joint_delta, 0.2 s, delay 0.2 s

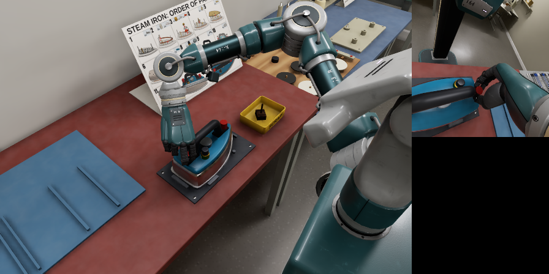R joints 118 41 -119 98 -32 78 86, 437 -88 105, 0 0 -100, -72 70 0, 13, tips 15 31 124, 24 58 125, 6 59 126, -10 41 57, -21 41 52. Torso joints 560. Base. Camera 113 308 707, 38 -57 -72, -83 -56 0

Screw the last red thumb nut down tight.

R518532486533496433581487t501509497i499495498m500493498r499503499l500501499 B500500500
